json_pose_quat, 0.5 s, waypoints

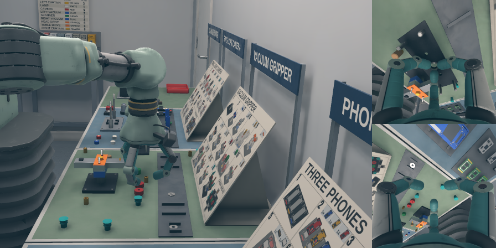R 483 -256 149, 0 0 -100, -99 -12 0, 44, tips 0 -30 133, 26 15 133, -26 15 133. L 467 118 95, 0 0 -100, 100 0 0, 15, tips 0 16 132, 13 -7 133, -13 -7 132. Base. Camera 504 -1087 523, 8 96 -28, 100 -7 4
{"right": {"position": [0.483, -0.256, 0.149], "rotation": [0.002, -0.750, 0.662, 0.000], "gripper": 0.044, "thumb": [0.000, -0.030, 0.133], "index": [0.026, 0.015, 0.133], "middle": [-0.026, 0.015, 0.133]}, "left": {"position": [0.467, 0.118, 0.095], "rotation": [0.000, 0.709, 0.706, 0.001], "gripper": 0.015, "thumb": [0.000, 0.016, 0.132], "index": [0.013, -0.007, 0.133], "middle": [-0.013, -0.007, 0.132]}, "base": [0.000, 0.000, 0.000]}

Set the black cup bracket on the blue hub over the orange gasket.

{"right": {"position": [0.482, -0.255, 0.148], "gripper": 0.043, "middle": [-0.026, 0.015, 0.132]}, "left": {"position": [0.367, 0.043, 0.123], "rotation": [0.000, 0.707, 0.707, 0.003], "gripper": 0.001, "thumb": [0.000, 0.011, 0.128], "index": [0.002, -0.002, 0.125], "middle": [-0.003, -0.002, 0.125]}, "base": [0.000, 0.000, 0.001]}
